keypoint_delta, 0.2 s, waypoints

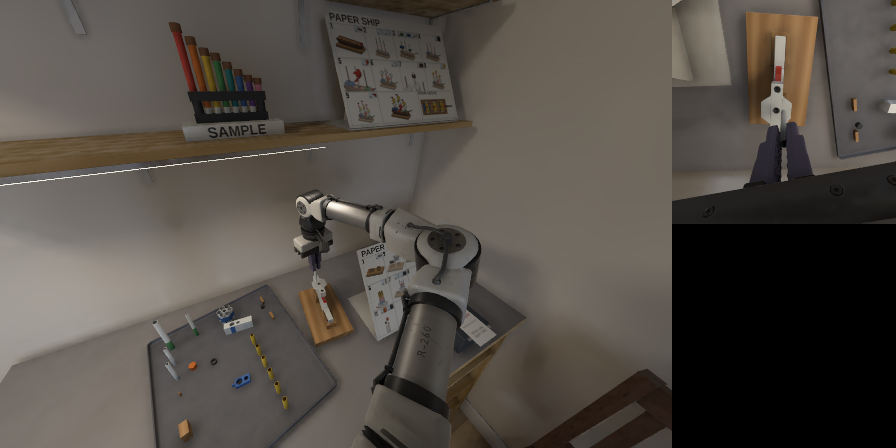R -67 492 546, 0 100 0, -78 0 -63, 8. Base. Head 0 31. Camera 698, 0 52 85, 100 0 0

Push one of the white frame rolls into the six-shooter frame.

R510509508497500498503500504 B500500500 E501499
